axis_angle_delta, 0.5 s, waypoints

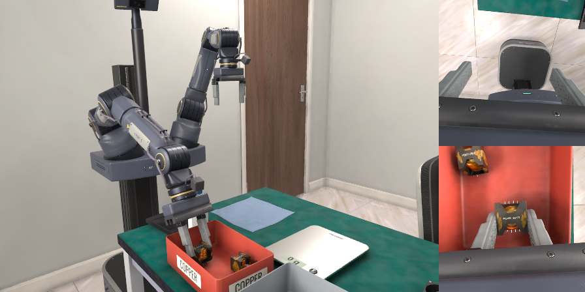R 762 -239 41, 42 1 -91, 3 -100 0, 40. L 421 147 355, 0 0 -100, 0 -100 0, 110. Camera 1345 -614 431, -78 59 -20, 61 79 -3

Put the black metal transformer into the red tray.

right position: 0.0 0.0 -0.8; rotation: 0.05 0.42 0.91 0.3; gripper: 5.8
left position: 0.0 0.0 0.0
